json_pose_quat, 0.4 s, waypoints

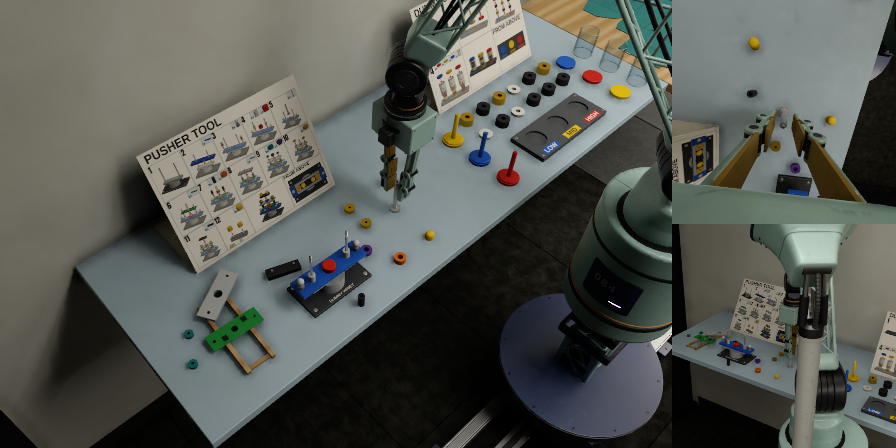R 385 -479 85, 0 0 -100, 0 100 0, 34. Base. Camera 1187 209 1197, -42 -48 -77, -75 66 0
{"arm": {"position": [0.385, -0.479, 0.085], "rotation": [0.001, 0.001, -1.000, -0.002], "gripper": 0.034}, "base": [0.000, 0.000, 0.000]}

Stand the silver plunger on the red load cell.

{"arm": {"position": [0.385, -0.479, 0.086], "rotation": [0.000, 0.001, -1.000, -0.001], "gripper": 0.000}}
